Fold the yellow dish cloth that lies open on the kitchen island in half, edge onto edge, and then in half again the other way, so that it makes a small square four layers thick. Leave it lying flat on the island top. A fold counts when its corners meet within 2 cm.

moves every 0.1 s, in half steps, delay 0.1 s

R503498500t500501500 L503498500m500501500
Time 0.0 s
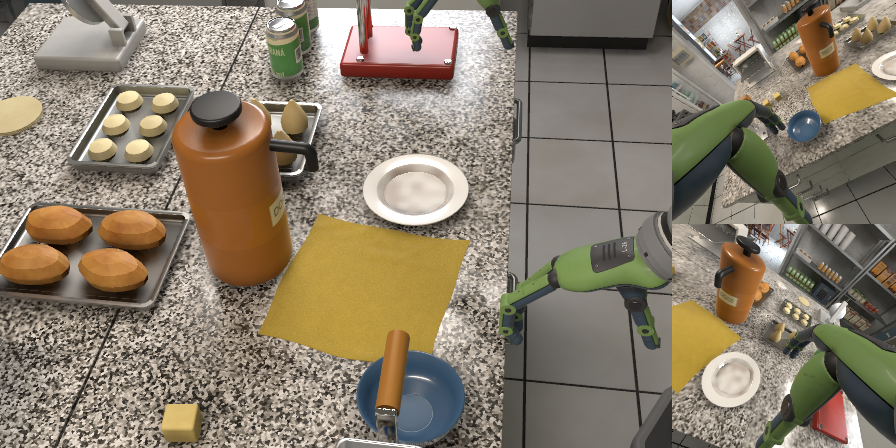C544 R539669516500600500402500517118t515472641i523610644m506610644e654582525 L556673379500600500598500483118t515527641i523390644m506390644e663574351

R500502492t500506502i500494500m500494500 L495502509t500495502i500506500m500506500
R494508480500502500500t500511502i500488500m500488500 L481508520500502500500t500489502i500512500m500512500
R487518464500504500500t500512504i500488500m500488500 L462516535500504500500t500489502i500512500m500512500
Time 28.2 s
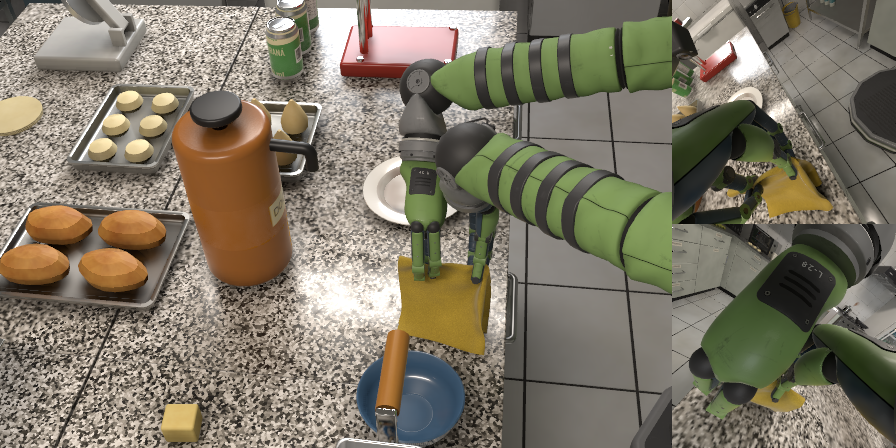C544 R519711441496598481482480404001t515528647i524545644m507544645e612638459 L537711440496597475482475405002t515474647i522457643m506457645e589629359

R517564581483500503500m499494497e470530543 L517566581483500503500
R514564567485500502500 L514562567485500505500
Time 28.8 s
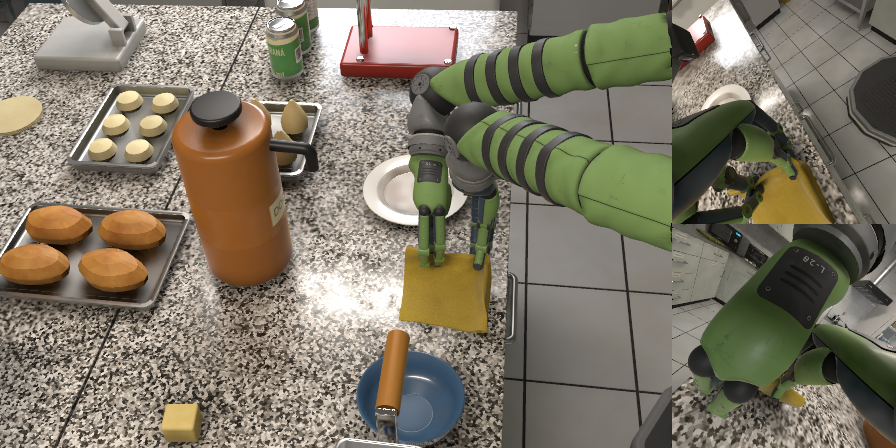C544 R522725457494595468482467407001t515528646i524545644m506544645e607643468 L540725457493593463483462409002t515474647i522457643m506457645e584633380

hold
hold
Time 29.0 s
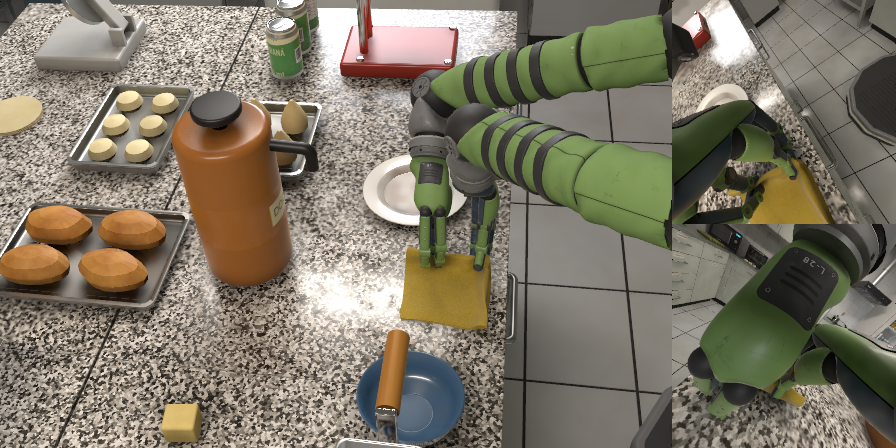C544 R523727459494594468482467407001t515528646i524545644m506544645e607644469 L540727458493592462483461409002t515474647i522457643m506457645e584634381

R501498501
hold
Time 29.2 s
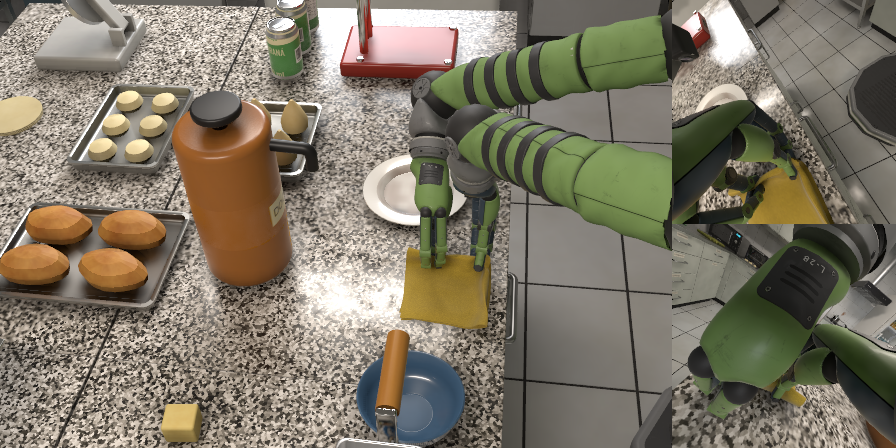C544 R523727459494594468482467407001t515528646i524545644m506544645e607644469 L541728458493592462483462409002t515474647i522457643m506457645e584634381

hold
Rt501512500i498495497m500496497 Lt501489500i499503498m500503497
Rt500504501i499504499m500505499 Lt501496500i500495500m500495499
Rt500495500i500513500m500514499 Lt500503500i501485501m500486499
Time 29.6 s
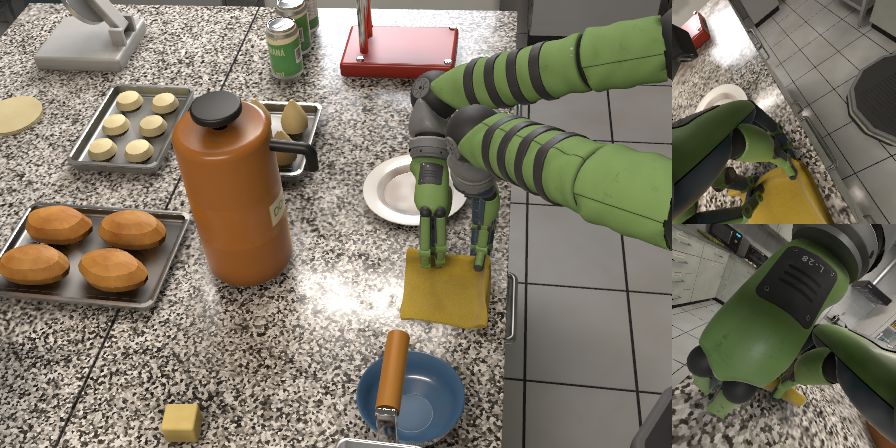C544 R523727459494594468482467407001t515528646i524545644m506544645e607644469 L541728458493592462483462409002t515474647i522457643m506457645e584635381

Rt500491500i500515500m500514499 Lt500507500i501483501m500486499
Rt500490500i500514501m500513500 Li501486501m500485500
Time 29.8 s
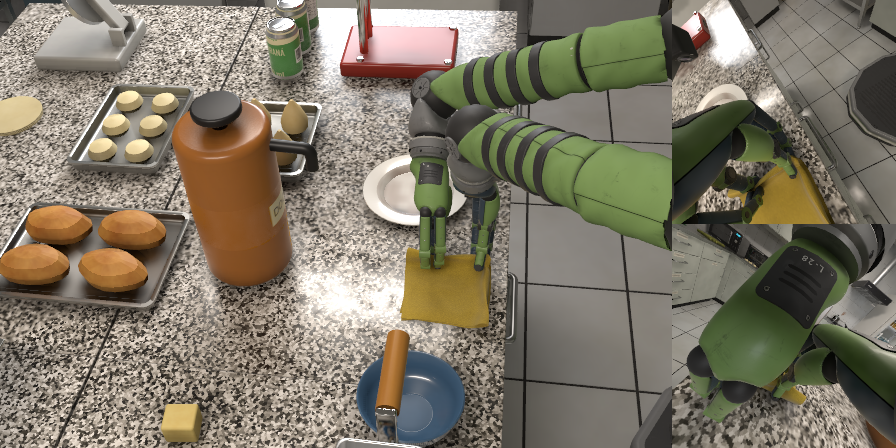C544 R523727459494594468482467407005t515530647i523549643m506549644e607644469 L541728458493592462483462409006t515472647i523451643m506452644e584635381

Rt500495500i500506500m500506500 Li500494500m500492500
hold
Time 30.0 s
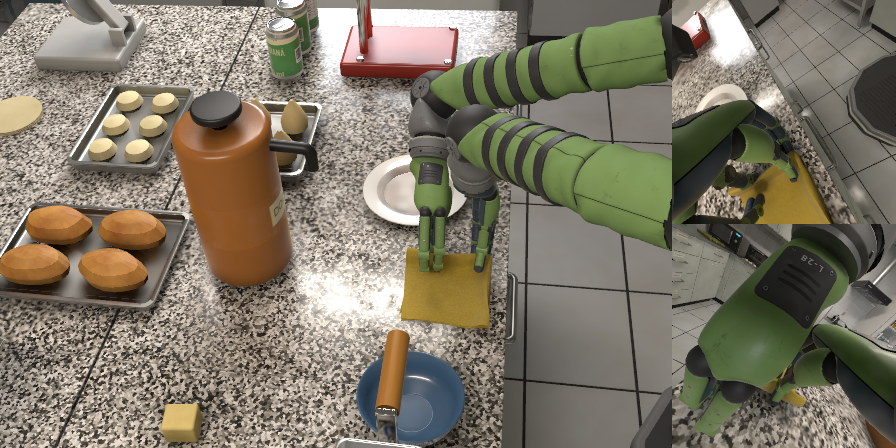C544 R523727459494594468482467407022t515522647i523560644m506559643e607644469 L541728458493592462483462409022t515478647i523440644m506442643e584634381

hold
R504492507 L503492508m500501500
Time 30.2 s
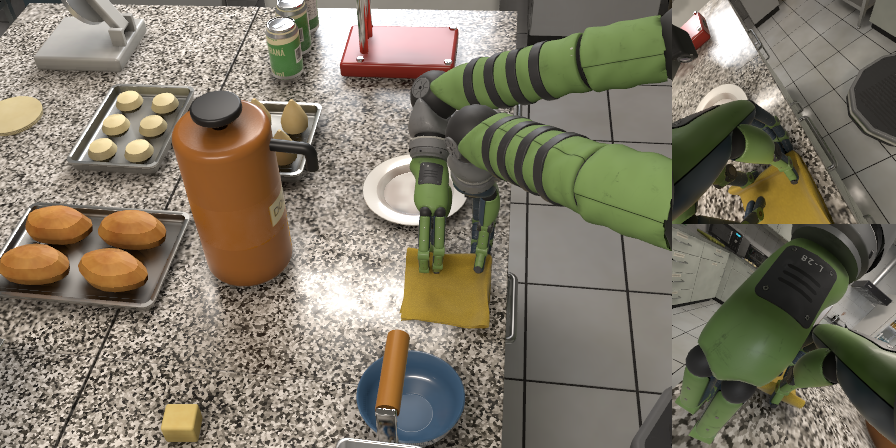C544 R523727459494594468482467407026t515520647i523562644m506561644e607644469 L541728458493592462483462409027t515480647i523438644m506438643e584634381

R505482521 L505482521
R504468528507500498500 L508468527508500500500e499502501
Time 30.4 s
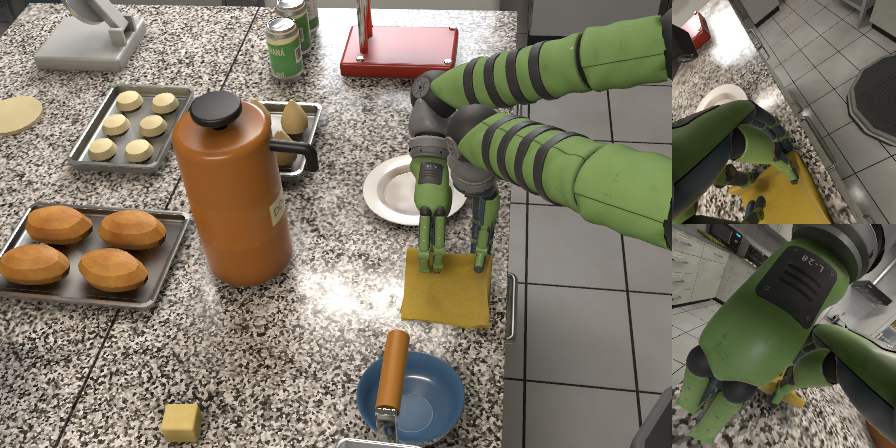C544 R523727459494594468482467407026t515520647i523561643m506561644e607644469 L541727459493592462483462409027t515480647i523438644m506438643e584634381

R501454525520500496500 L508454521520500496500
R493450507535500495500 L504452498530500495500
